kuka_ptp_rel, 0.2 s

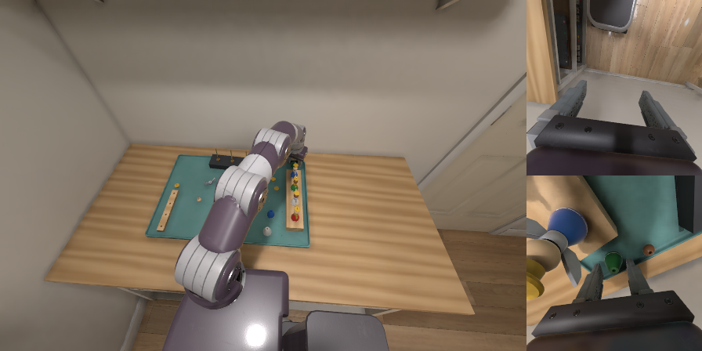R joints 111 67 17 44 -2 39 5, -154 -749 836, -10 -22 -97, 91 -41 0, 43. L joints -16 9 14 103 0 54 16, 403 88 1075, 0 0 -100, 0 100 0, 94. Torso joints 719. Base. Head -86 52. Camera -55 -78 1588, 4 -61 -79, -100 -7 0

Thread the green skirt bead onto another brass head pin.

R: PTP_REL {A1 0.02, A2 0.67, A3 -0.05, A4 -0.39, A5 0.00, A6 -0.23, A7 -0.01}
